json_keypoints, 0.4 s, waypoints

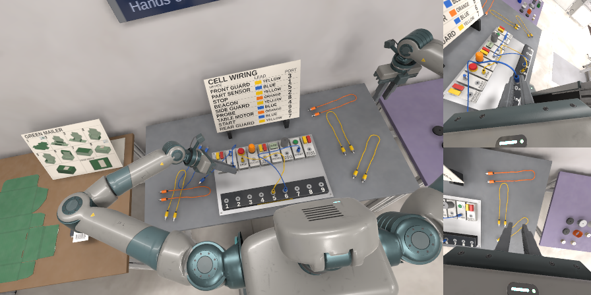R 602 -481 278, 0 0 -100, 0 -100 0, 26. L 429 157 226, -10 -71 -70, -78 -38 49, 14. Base. Camera 29 108 1163, 47 7 -88, -13 -98 -15
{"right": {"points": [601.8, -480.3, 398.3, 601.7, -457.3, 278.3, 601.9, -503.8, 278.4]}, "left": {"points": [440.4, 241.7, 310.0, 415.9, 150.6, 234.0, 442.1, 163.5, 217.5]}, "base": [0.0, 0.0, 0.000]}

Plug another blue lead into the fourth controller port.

{"right": {"points": [601.9, -480.6, 398.0, 601.8, -457.6, 278.0, 602.0, -504.1, 278.1]}, "left": {"points": [403.0, 188.5, 275.1, 390.2, 99.6, 194.9, 410.4, 101.4, 192.3]}}
